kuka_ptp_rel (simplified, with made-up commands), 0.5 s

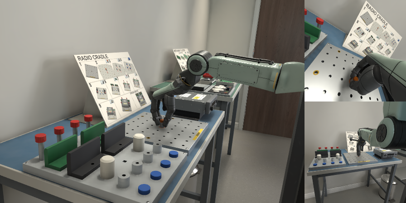R joints 57 -10 105 -10 -58 15, 307 -374 863, 0 -3 -100, 34 -94 2, 7, tips 20 43 149, 30 70 149, 8 70 150, -13 52 67. Torso joints 789. Base. Camera 737 384 1157, -44 -87 -24, -90 44 5

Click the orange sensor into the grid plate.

PTP_REL {A1 0.17, A2 -0.05, A3 -0.77, A4 0.04, A5 0.83, A6 -0.04}
GRIP(9.4)
SET_thumb({thumb_x -0.9, thumb_y -21.2, thumb_z 7.1})
SET_index({index_x 1.5, index_y 8.7, index_z 2.7})
SET_middle({middle_x 0.3, middle_y 11.0, middle_z 4.2})
